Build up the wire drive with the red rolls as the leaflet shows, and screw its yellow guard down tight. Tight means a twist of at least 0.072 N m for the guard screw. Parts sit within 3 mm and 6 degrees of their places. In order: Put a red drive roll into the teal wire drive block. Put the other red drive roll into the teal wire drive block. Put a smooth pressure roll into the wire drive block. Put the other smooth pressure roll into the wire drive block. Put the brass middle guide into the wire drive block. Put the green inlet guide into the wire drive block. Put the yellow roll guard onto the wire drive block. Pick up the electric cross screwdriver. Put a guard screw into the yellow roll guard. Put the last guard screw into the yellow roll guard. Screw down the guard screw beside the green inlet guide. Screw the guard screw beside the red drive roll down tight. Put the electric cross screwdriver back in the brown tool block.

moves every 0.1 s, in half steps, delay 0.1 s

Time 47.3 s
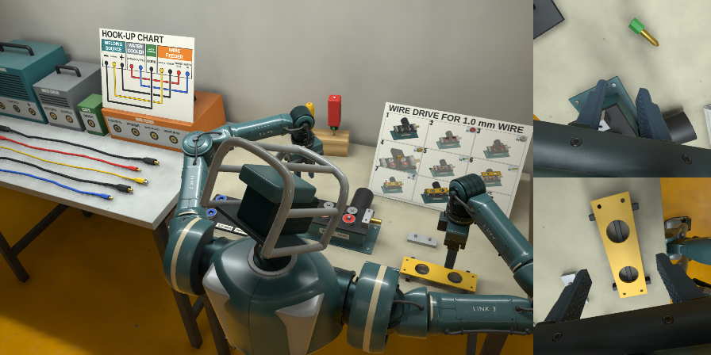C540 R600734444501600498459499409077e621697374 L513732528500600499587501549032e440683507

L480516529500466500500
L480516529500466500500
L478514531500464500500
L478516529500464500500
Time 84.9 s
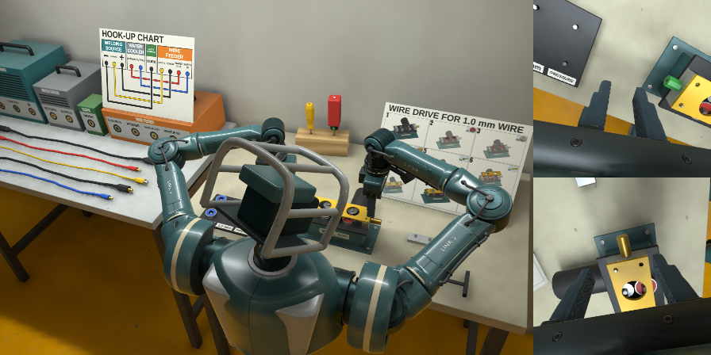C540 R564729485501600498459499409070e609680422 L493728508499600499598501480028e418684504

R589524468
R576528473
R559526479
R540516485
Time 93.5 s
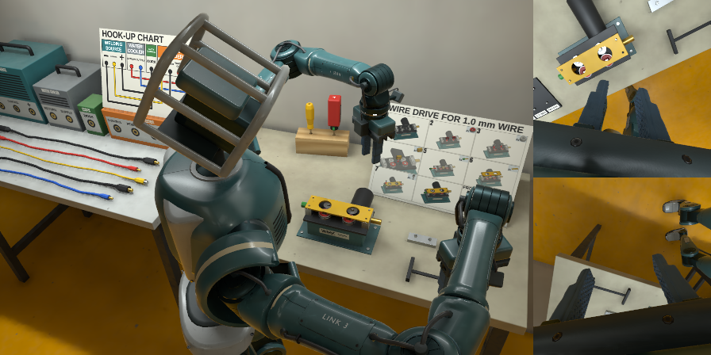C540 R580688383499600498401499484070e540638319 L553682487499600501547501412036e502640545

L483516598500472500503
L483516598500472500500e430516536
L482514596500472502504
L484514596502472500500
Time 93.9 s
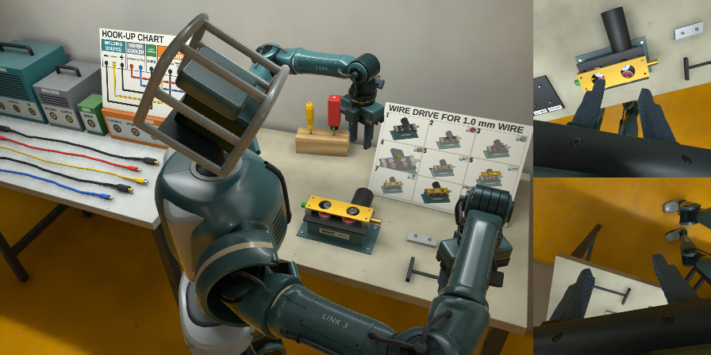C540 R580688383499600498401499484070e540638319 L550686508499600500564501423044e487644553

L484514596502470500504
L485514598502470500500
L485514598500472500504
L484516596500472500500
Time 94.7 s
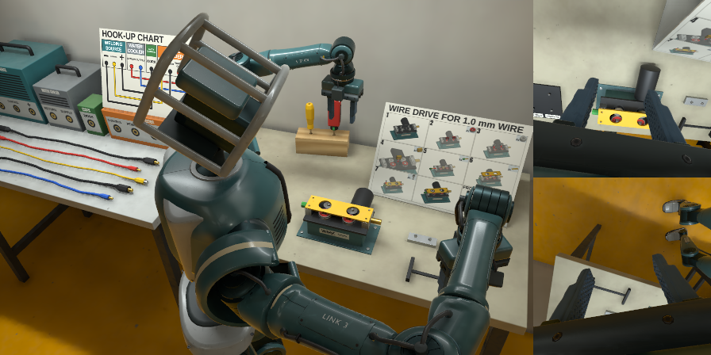C540 R579688383499600498401499484070e540638319 L543692549498600500590501456059e469652558

L485516591500472500500
L489514578500476500500
L492512563502482500503
L495508544502486500500
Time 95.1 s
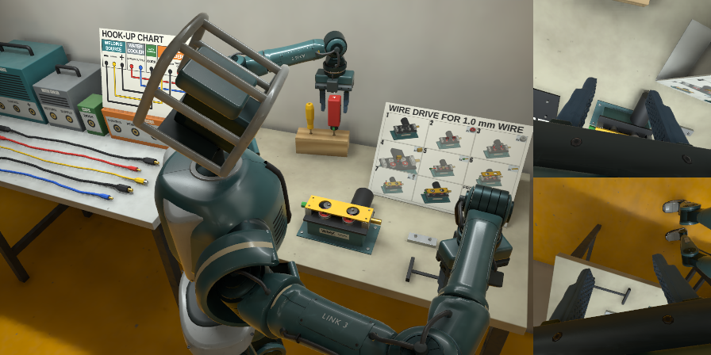C540 R579688383499600498401499484070e540638319 L540695567498600499597501474062e466653558

L496504530502490500500
L497502515
hold
hold
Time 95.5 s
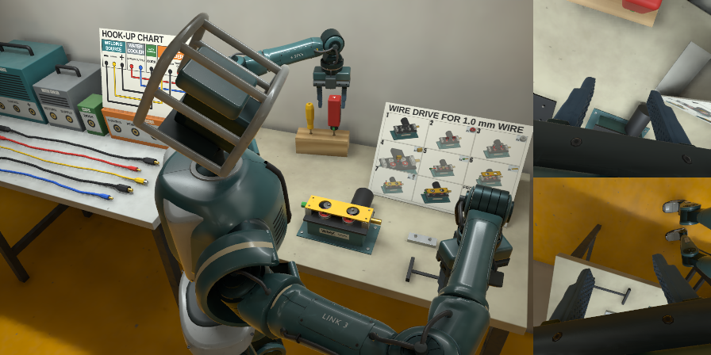C540 R580688383499600498401499484070e540638319 L539696573499600500598501480062e466653558

hold
hold
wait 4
L502508510
L505518523498502500500
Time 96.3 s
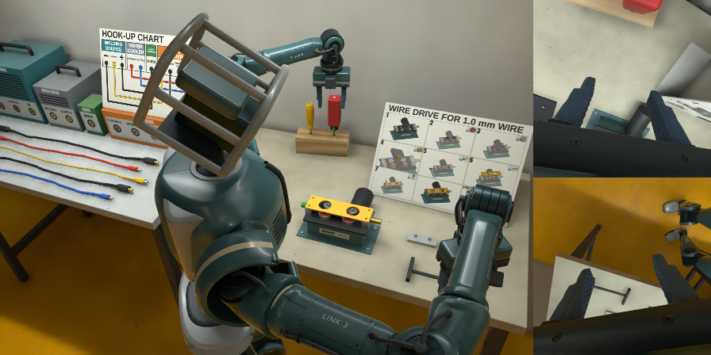C540 R579688383499600498401499484070e540638319 L540697573499600500598501480062e466653558

L508528537498504500500
L510534545500504500497e520496498
L509538551500504500500e522496497
L510536553500504498500
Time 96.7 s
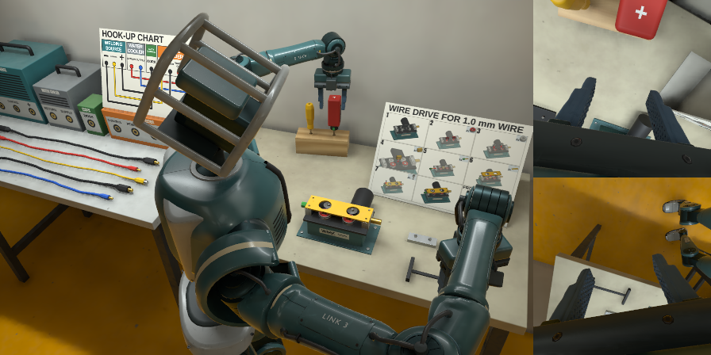C540 R579688383499600498401499484070e540638319 L541703582498600499597502477059e470653558

L511538551
L510540547502504500497
L511546543
L511550539
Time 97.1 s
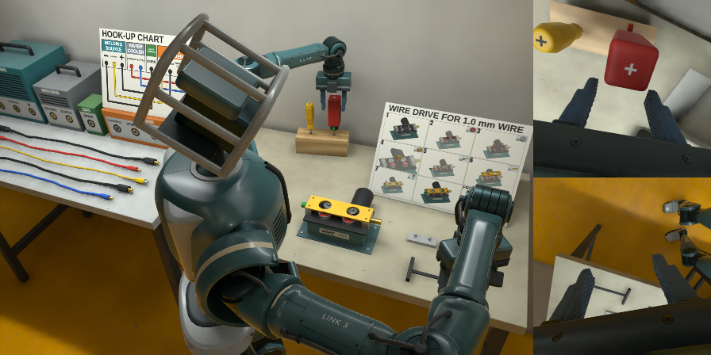C540 R579688383499600498401499484070e540638319 L544712592498600499597501474056e477654557

L508546529
L504538520
L503526514
L502516510500500500497
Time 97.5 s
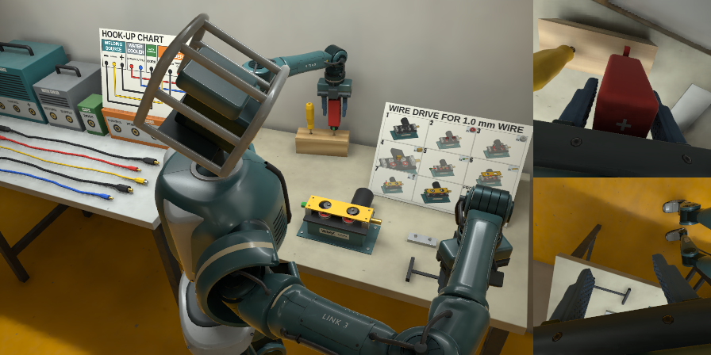C540 R579688383499600498401499484070e540638319 L545720597498600499597501474056e483657555

L501508504
hold
hold
hold
hold
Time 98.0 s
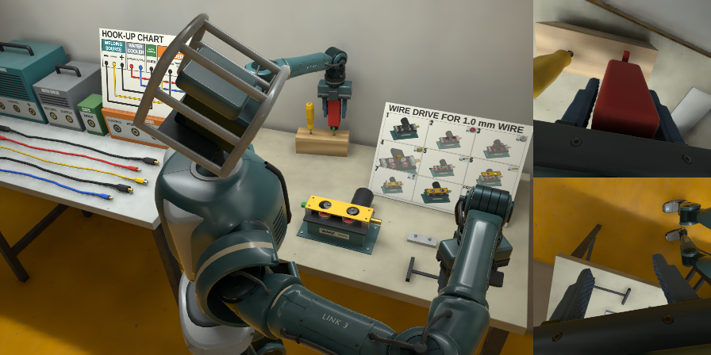C540 R579688383499600498401499484070e540638319 L545721597498600499597501474053e483657555

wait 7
L498500500500500500472
hold
hold
hold
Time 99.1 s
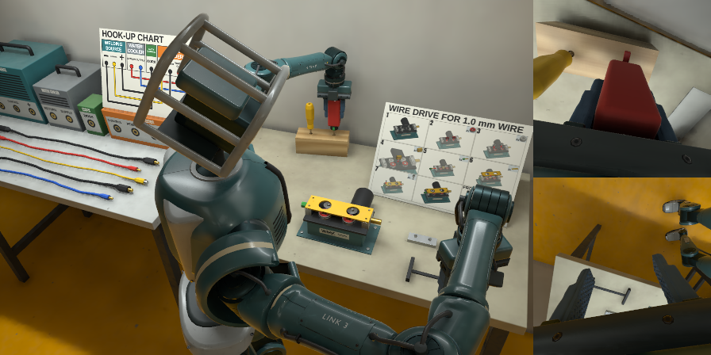C540 R579688383499600498401499484070e540638319 L545721598498600499597501474042e483657555

hold
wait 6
L500488500
L500474500
L500456500
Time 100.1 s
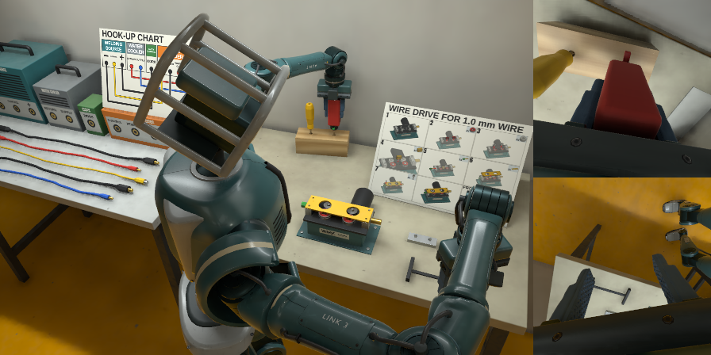C540 R580688383499600498401499484070e540638319 L545719598498600499597502474042e483657555

L500442500
L500436500
L500438498
L500450498
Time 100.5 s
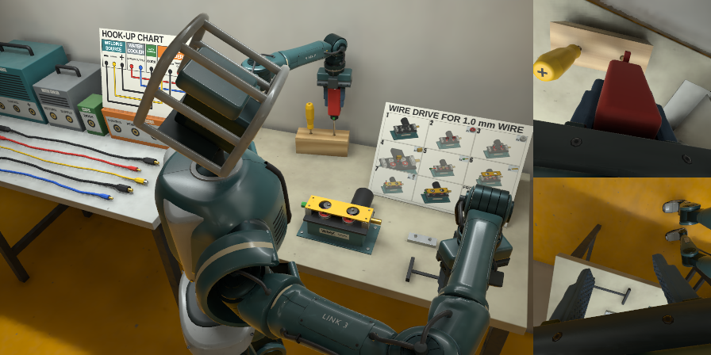C540 R580688383499600498401499484070e540638319 L545707598498600499597501474042e482653555

L502460500
L502472500
L500480500
hold
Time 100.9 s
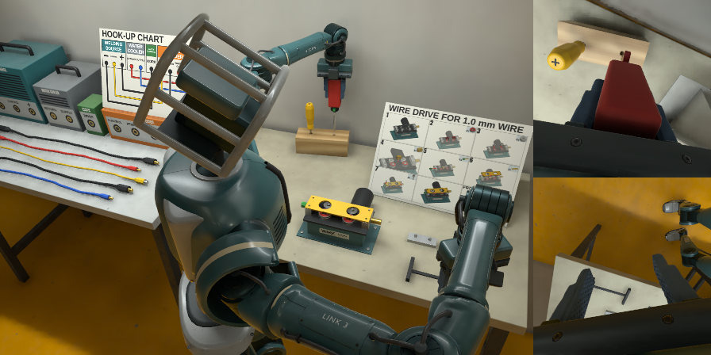C540 R580688383499600498401499484070e540638319 L545701597498600499597501474042e483651555

hold
L500498500
hold
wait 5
L492490481
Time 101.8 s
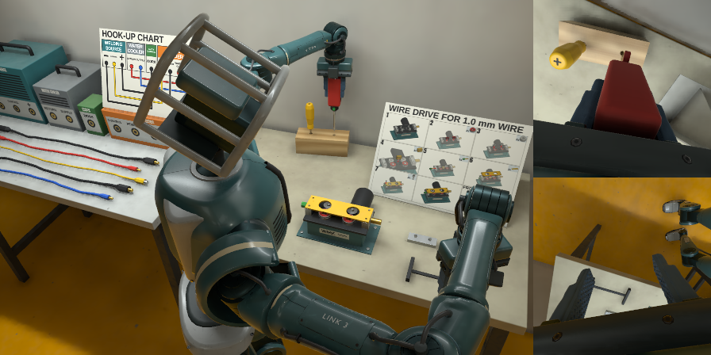C540 R580688383499600498401499484070e540638319 L545701598498600499597501474042e483651555

L483480461
L472470439
L467464423
L466466411
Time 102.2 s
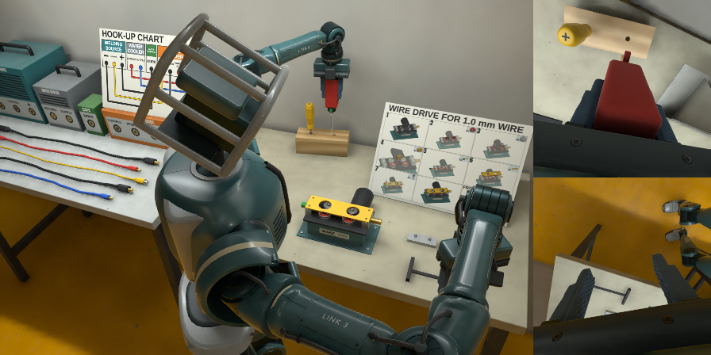C540 R579688383499600498401499484070e540638319 L540696586498600500597501474042e471652558

L471472404
L478478400
L486482399
L492486397
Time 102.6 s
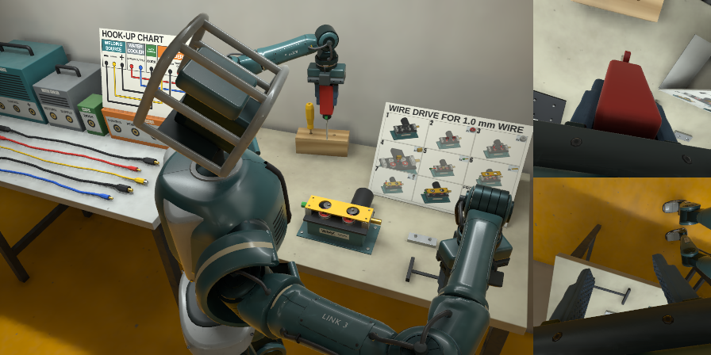C540 R579688383499600498401499484070e540638319 L535691566499600500597501474042e461653558

L494488397
L493490395
L495490393e505488497
L499492394
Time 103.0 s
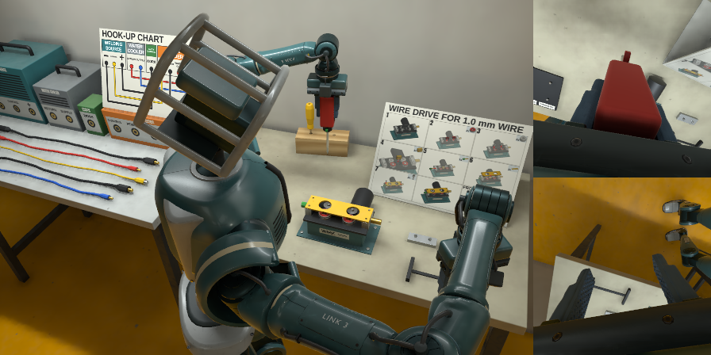C540 R580688383499600498401499484070e540638319 L533690544498600500597502474042e461653558

L506492398500500498500
L515496402
L529494410
L547496418
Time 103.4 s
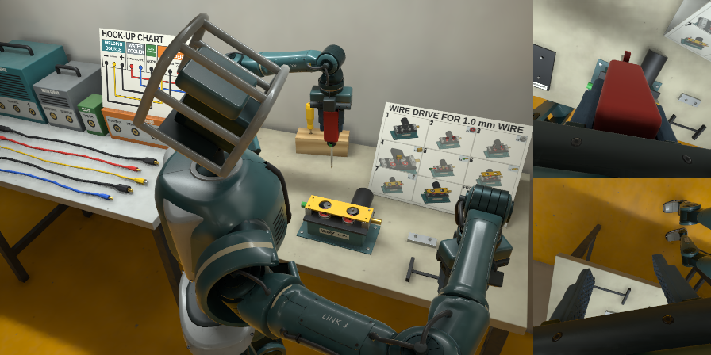C540 R579688383499600498401499484070e540638319 L536689524499600500597501474042e470649557

L562500427
L574502428
L581500431e597470464
L584498434
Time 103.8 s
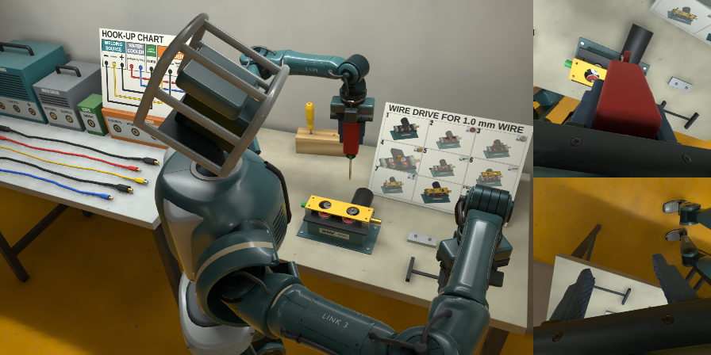C540 R580688383499600498401499484070e540638319 L551689509498600499597501474042e489644552

L582498437
L582500437
L582500437
L582504437
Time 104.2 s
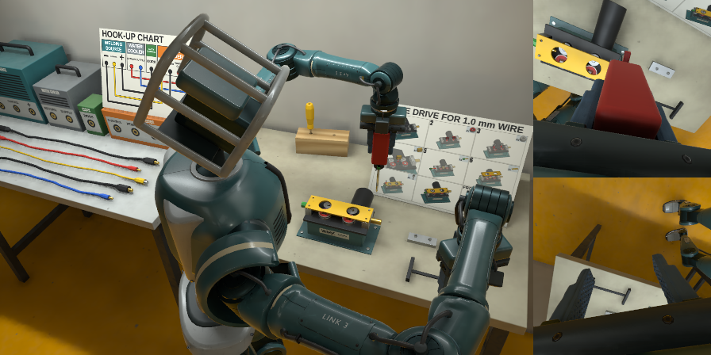C540 R580688383499600498401499484070e540638319 L568690495499600499597501474042e508641541

L578508444
L569524452
L561540460
L549562471e540522458
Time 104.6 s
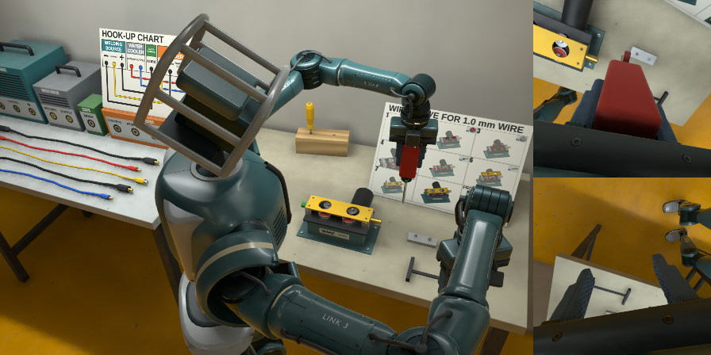C540 R580688383499600498401499484070e540638319 L583695484499600499597501474042e521643529

L540576479e533532466
L528574488e523530476
L519564494
L511544495
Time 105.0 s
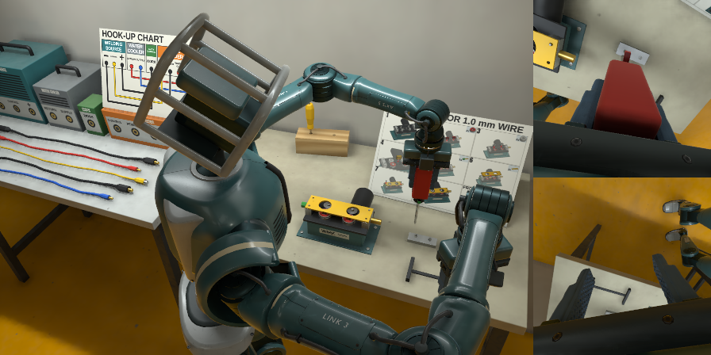C540 R580688383499600498401499484070e540638319 L590710481499600499597501474042e526649523

L505528497
L502512500
L500504500
hold
